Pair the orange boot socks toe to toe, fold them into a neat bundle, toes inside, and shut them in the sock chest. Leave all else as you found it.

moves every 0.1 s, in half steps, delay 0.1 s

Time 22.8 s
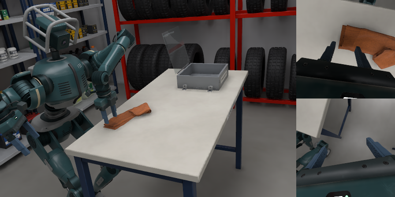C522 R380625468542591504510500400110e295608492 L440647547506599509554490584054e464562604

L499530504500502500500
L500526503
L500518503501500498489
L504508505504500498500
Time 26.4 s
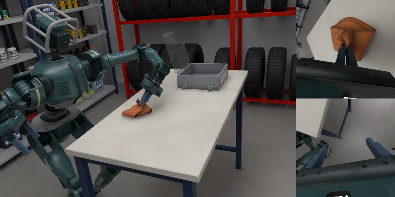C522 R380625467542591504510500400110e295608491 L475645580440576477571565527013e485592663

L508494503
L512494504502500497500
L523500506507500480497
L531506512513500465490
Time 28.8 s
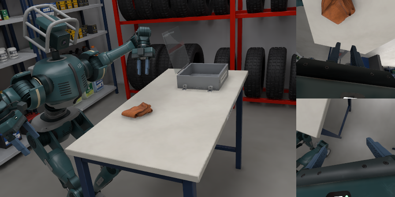C522 R380625468542591504510500400110e295608491 L480597580490581442591484462029e475580681

L461416482453542456500
L461416482453540452500
L463418483454534450500e485504524
L466426486459528454500e488502521
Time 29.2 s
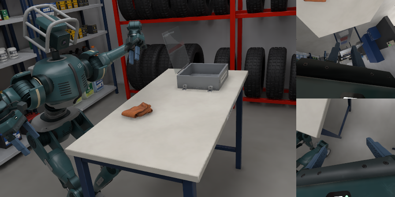C522 R380625467542591504510500400110e295608491 L472579576495558419563439452032e472582687

L473442490470520463500e492500511
L483462493479514475500
L492480497489508487500
L498494499497502498500
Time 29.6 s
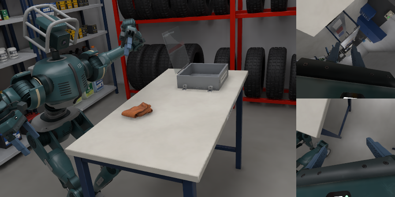C522 R380625468542591504510500400110e295608491 L467569575496545411543420458032e471582689

hold
hold
L500502500
B499503501
B499506504
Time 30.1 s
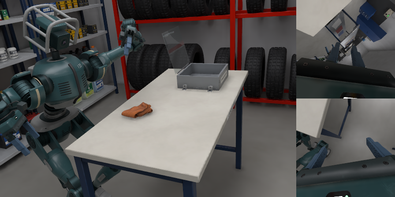C522 R380625468542591504510500400110e295608492 L467569575496545411543420458032e471582689

B498511507
B498515510
B497519512
B497523515
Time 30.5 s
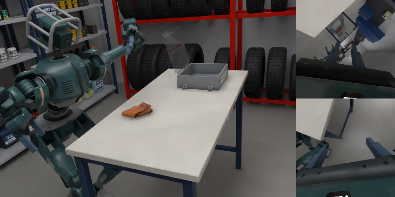C522 R387625474542591505513500401110e301608495 L471570583499545411545420459032e471582698

B496526517
B495529519
B495532520
B495534522
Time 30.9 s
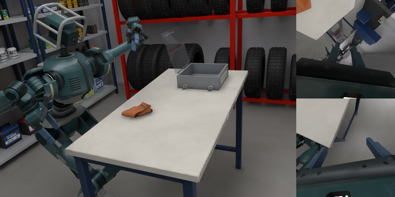C522 R400625487541591508518500402110e313608503 L478569601504545411547420462032e471582715

B495535523
B494536523
B494537524
B494537524
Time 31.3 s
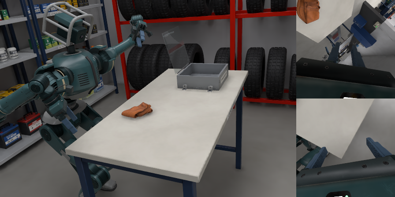C522 R415625504541591511525500403110e327608514 L485570624510545411550420465032e470582737

B494536524
B494536523
B494534522
B495532521
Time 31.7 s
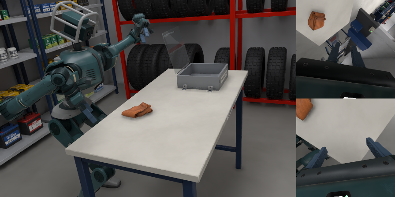C522 R429625523540591513532500405110e341608526 L490570647516545412552420469032e467582759

B496529519
B496527517
B496524515
B497520513
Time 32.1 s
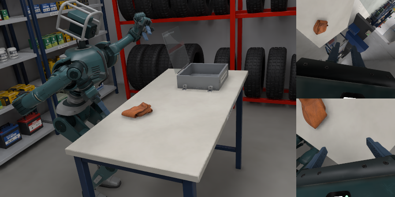C522 R439625537539591516537500407110e351608536 L493570664521545413554420472032e464582775

B498516510
B498511508
B499507505
hold
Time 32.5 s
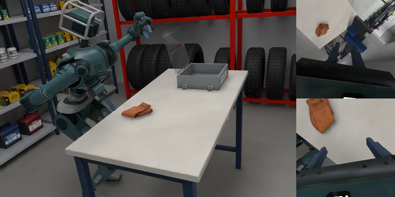C522 R443625544539591516540500408110e355608541 L494569672523545414554420473032e462582782

B501503500
B501508500
B503514500
B504519500
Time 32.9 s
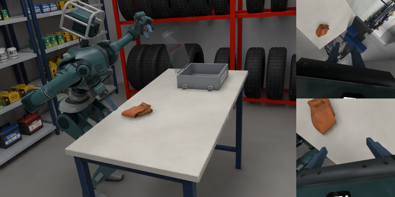C522 R444625547539591517540500408110e356608544 L495569675523545414554420473032e464582785

B505524500
B506528500
B507532500
B507534501
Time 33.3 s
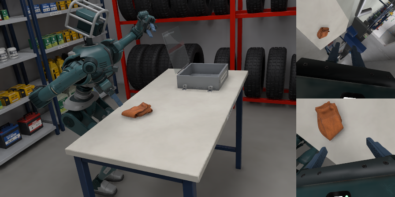C522 R451625557539591517540500408110e363608554 L502570686523545414554420473032e470582796

B507535501
B507535500
B507534500
B507533500
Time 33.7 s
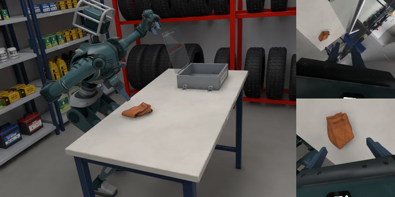C522 R459625571539591517540500408110e370608568 L509570700523545414554420473032e478582810

B507530500
B506527500
B504523500
B503518500
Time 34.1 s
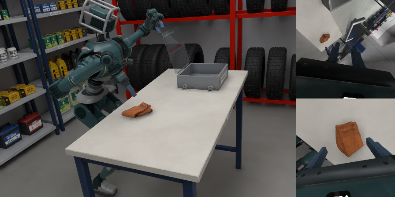C522 R465625582539591517540500408110e377608579 L516570711523545414554420473032e484582821

B503512500
B502507500
hold
hold
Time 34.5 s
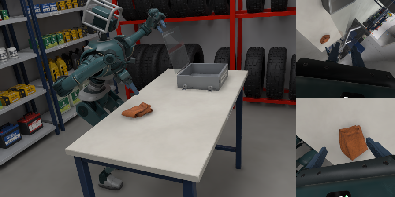C522 R467625585539591517540500408110e378608582 L517570714523545414554420473032e486582824

hold
hold
hold
R501520491
R503540482
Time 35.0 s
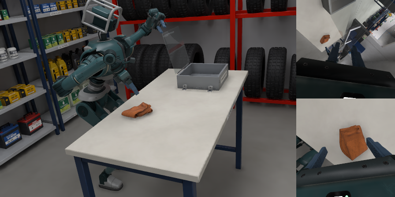C522 R467625585539591517540500408110e378609582 L517570714523545414554420473032e486582824

R505558476
R503572475
R503572482
R503566490e490516507
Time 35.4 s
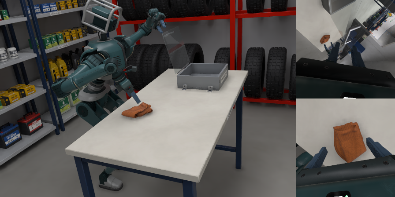C522 R467639580538591517540500408110e375611584 L517570714523545414554420473032e486582824

R502558494
R501550496
R498540499
R499528502500500500485e494492501
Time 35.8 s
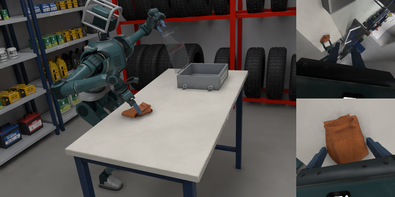C522 R467652579538591517540500408110e374613585 L517570714523545414554420473032e486582824

R500516503
R502506501500500500490
R502506497498500499490
R500506497498500499490
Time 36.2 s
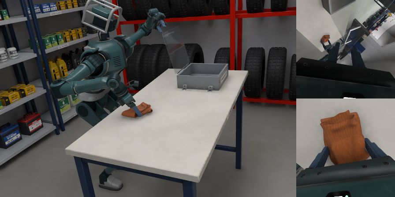C522 R468654579539591517540501408099e373611584 L517570714523545414554420473032e486582824

R500506500497500500490
R500506500497500500490
R501506498497500500490
R500506497497500500490
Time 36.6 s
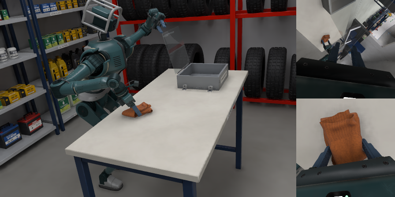C522 R468654579539591517540500408077e373611584 L517570714523545414554420473032e486582824

R500506497499500502490
R501506498500500500490
R501506498498500499490
R498506499497500500490
